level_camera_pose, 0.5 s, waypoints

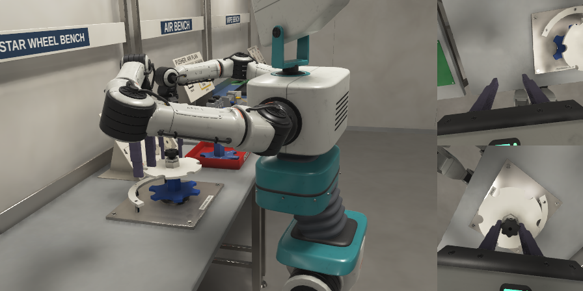R -171 454 1331, 0 100 0, -99 0 -16, 46. L -203 383 1025, 0 100 0, 28 0 96, 66. Base. Camera 629, -1 31 95, 100 3 0
R457613583500600500401500484046 L449596506500600500528500596066 B500500500

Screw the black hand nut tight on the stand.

R457613582500600500409500542057
